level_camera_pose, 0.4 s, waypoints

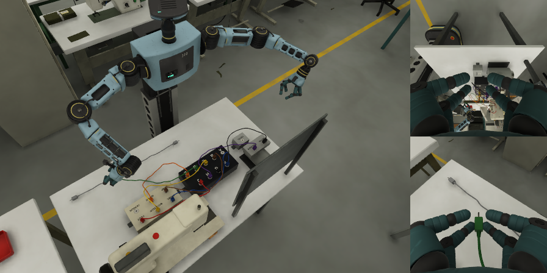R -406 1187 539, -64 76 10, 22 6 97, 20, tips 19 -19 109, 19 18 108, -19 14 129, -19 -13 129. L 519 1052 1006, -39 87 -31, 61 -1 -79, 24, tips 19 20 109, 19 -20 109, -19 -21 131, -19 21 131. Base. Camera 1306, 5 83 56, 100 -6 0
R398797385436576510522506597020t500500500i500500500m500500500r500500500 L630763501461587469561499421024t500500500i500500500m500500500r500500500 B500500500

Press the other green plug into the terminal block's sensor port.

R404791376459591505530508595021i500500501m500485493r500515493 L630763502461587469561499421023m500500499
